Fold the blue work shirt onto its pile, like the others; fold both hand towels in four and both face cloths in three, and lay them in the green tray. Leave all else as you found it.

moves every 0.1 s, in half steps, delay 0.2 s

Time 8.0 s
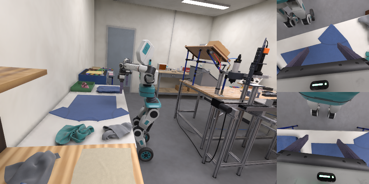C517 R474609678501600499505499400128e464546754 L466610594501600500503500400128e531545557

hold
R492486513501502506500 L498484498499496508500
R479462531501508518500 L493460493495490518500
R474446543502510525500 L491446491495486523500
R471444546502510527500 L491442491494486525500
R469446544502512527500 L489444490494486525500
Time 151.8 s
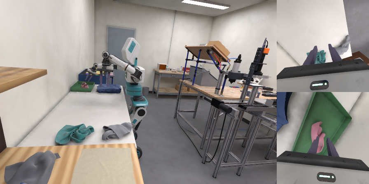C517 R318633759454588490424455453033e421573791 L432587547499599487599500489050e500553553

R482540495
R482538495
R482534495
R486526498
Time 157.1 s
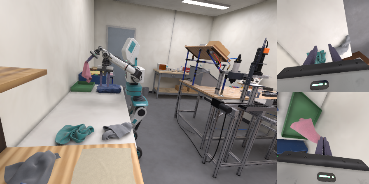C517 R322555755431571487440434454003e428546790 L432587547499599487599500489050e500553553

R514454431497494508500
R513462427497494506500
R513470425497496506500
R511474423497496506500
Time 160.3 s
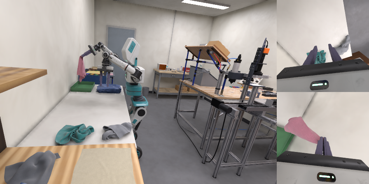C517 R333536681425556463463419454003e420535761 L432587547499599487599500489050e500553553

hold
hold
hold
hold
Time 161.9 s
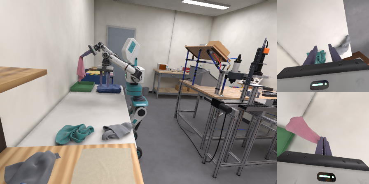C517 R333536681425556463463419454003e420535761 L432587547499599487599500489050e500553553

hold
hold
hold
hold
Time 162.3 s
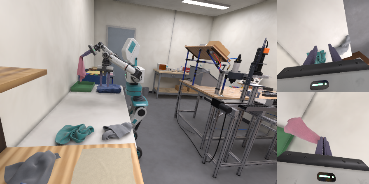C517 R333536681425556463463419454003e420535761 L432587547499599487599500489050e500553553

hold
hold
hold
hold
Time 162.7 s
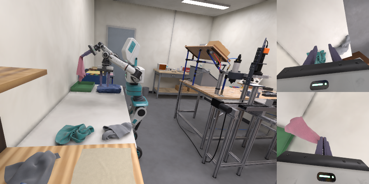C517 R333536681425556463463419454003e420535761 L432587547499599487599500489050e500553553

hold
hold
hold
hold
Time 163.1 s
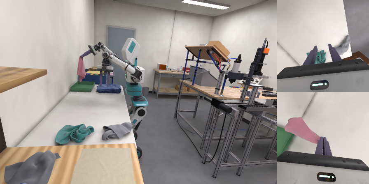C517 R333536681425556463463419454003e420535761 L432587547499599487599500489050e500553553

hold
hold
hold
R489516506500502500500
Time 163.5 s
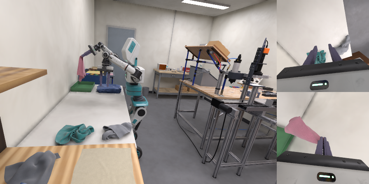C517 R333536681425556463463419454003e420535761 L432587547499599487599500489050e500553553

R478534513502502498500
R469552518505502497500
R465560519505502497500
R465566517505502497500
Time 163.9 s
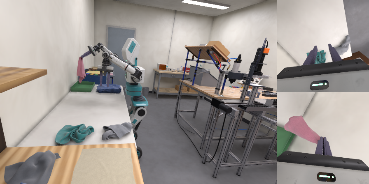C517 R330541683426557465461420453003e418537762 L432587547499599487599500489050e500553553

R470568514505502497500
R474572510505502497500
R479574507505502497500
R483574504505502497500
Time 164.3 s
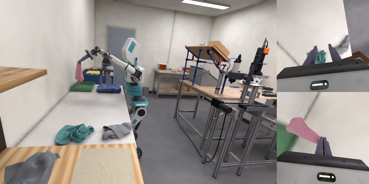C517 R322556686427560468458423451003e415544763 L432587547499599487599500489050e500553553

R490576501505502495500
R499576494505500495500
R506576487503498494500
R512572475501498492500e493518495
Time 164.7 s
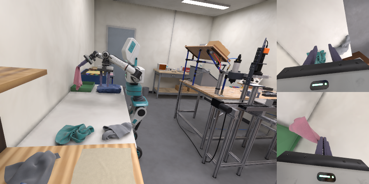C517 R319573686429564471455427449003e413550763 L432587547499599487599500489050e500553553

R517566466501496492500
R522564459503496494500
R520562456501498494500
R523560455501498494500
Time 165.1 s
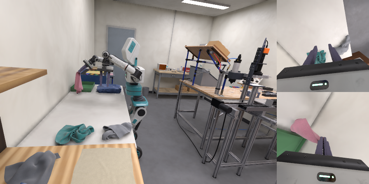C517 R322589680432568471453430447003e411554761 L432587547499599487599500489050e500553553

R523560455501496494500
R522560457501496492500
R522560457501498492500
R524562459501498492500
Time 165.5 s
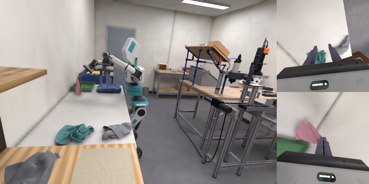C517 R327602670436571470451432446003e408559755 L432587547499599487599500489050e500553553

R526562459501496490500
R526560459501496490500
R528560460501498490500
R530558460501498490500
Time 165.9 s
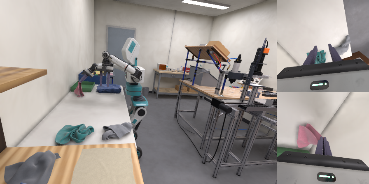C517 R333616661442575469447436444003e407564748 L432587547499599487599500489050e500553553

R532558458501496490500
R533558456501496490500
R535558457501498490500
R535556457501496490500
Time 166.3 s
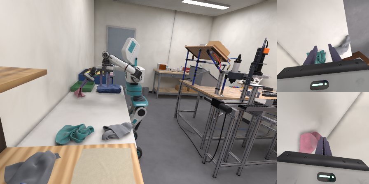C517 R339629652448580469444441442003e406570740 L432587547499599487599500489050e500553553

R532556458501496490500
R534556459501496490500
R537554457501496490500
R539550455501496490500
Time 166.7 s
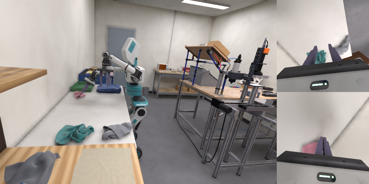C517 R347642642455584468441446440003e407576731 L432587547499599487599500489050e500553553

R539548457501496490500
R531538466501496492500
R522526477501496494500
R512512488
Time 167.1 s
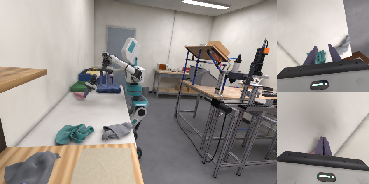C517 R355653633463587468439451437003e410582722 L432587547499599487599500489050e500553553

hold
hold
hold
R500500500500500500533
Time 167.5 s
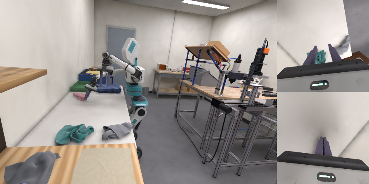C517 R357655631465588468439452437003e410583721 L432587547499599487599500489050e500553553

hold
hold
hold
hold
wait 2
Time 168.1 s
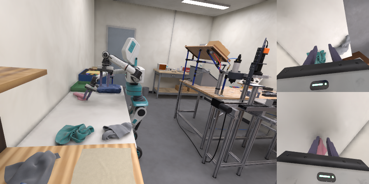C517 R357655631465588468439452437036e410583721 L432587547499599487599500489050e500553553

hold
R500496502
R507484509
R516468516502500498500
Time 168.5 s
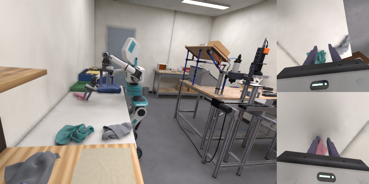C517 R358655631465588468439452436036e410583721 L432587547499599487599500489050e500553553

R523452524505500495500
R526442528507500493500
R526440532507502493500
R527442534507502491500
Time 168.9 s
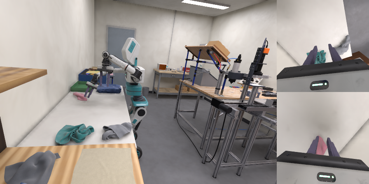C517 R362645636467590471438456435036e408576727 L432587547499599487599500489050e500553553

R531444539507502491500
R532444541507504491500e500454528
R532444543507504493500
R532444543507504493500
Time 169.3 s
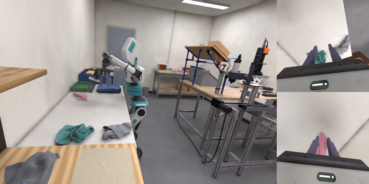C517 R369633644472593476434463435036e407567733 L432587547499599487599500489050e500553553

R532448543507504491500
R532450545507504491500
R534452547507504493500
R533452549507506493500
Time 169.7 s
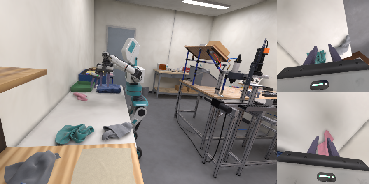C517 R376621654476595481431470435036e408559740 L432587547499599487599500489050e500553553

R535454552507506491500
R537456552507504491500
R537458554507504493500
R535462554507504493500
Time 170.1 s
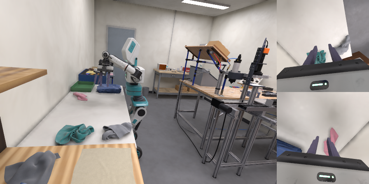C517 R383610665480597486427476436036e410553748 L432587547499599487599500489050e500553553

R526470542505502493500
R518480529503502494500
R510490514
hold
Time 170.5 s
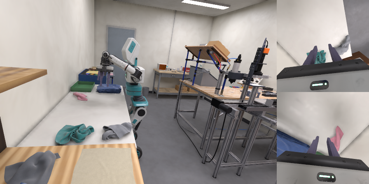C517 R389604674484598490425481437036e411549755 L432587547499599487599500489050e500553553

hold
hold
hold
B499500500
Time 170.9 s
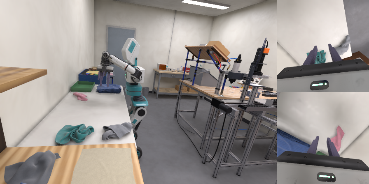C517 R390603675484598490424482437036e412549755 L432587547499599487599500489050e500553553

B490500500
B475500500
B462500500
B459500500
B466500500
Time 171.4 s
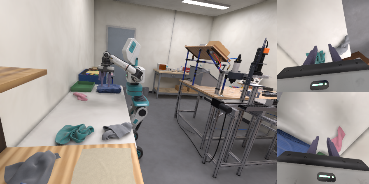C517 R396604676485598490424482437036e421549756 L439587548499599487599499489050e509553554

B481500500
hold
hold
hold
